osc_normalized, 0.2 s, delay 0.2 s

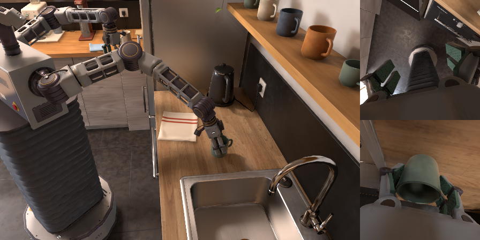R 456 -852 69, 24 -31 -92, 79 61 0, 80. L 501 -89 278, 0 0 -100, 0 -100 0, 112. Camera -359 -1255 898, 62 49 -61, 63 -78 1

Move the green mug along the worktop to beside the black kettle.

[0.098, 0.193, 0.016, -0.001, 0.004, 0.083, -0.12, 0.000, 0.005, 0.000, 0.000, 0.000, 0.000, -1.00]
